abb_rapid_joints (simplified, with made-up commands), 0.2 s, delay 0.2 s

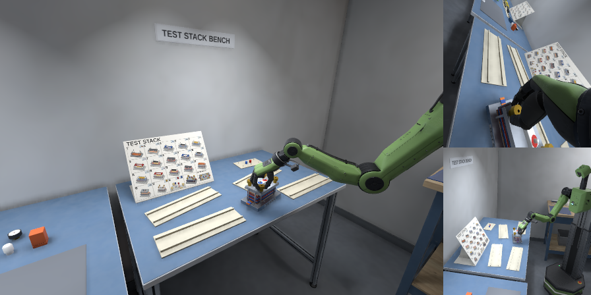R joints 27 2 85 -74 -19, 633 -183 111, 5 -22 -97, 97 24 0, 17, tips 14 29 124, 23 60 125, 7 63 125, -10 40 63. Torso joints 790. Base. Camera 539 613 559, 31 -89 -32, -94 -33 1
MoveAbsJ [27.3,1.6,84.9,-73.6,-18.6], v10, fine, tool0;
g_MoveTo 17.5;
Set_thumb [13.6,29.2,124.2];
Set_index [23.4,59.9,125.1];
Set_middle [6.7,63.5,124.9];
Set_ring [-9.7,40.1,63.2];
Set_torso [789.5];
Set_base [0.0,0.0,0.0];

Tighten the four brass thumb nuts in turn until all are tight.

MoveAbsJ [28.3,3.0,83.9,-75.5,1.2], v40, fine, tool0;
g_MoveTo 1.5;
Set_thumb [19.9,68.1,105.5];
Set_index [20.1,41.3,117.3];
Set_middle [5.4,44.3,115.3];
Set_ring [-9.7,40.1,59.5];
